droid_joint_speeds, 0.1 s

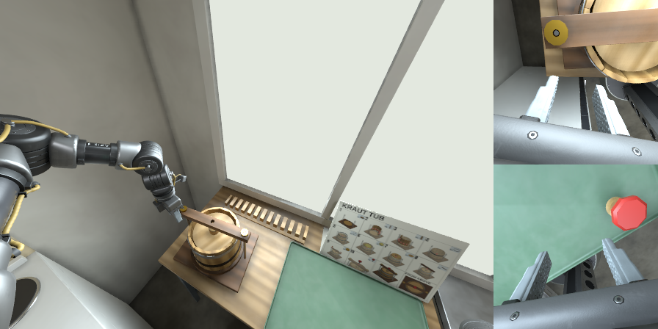R joints 54 76 -121 131 -35 -45 -11, 172 -410 135, 0 -1 -100, -70 -72 1, 66. L joints 103 41 -126 105 -61 3 -62, 499 330 294, 0 0 -100, -56 -83 0, 44. Torso joints 933. Base. Camera 135 7 862, 78 7 -62, 9 -100 0

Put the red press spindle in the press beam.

[-0.43, 0.42, -0.11, -0.45, 0.96, 0.56, -1.23, 0.40, 0.00, 0.00, 0.00, 0.00, 0.00, 0.00, 0.00, 0.60, 0.000, 0.000, 0.000, 0.00]
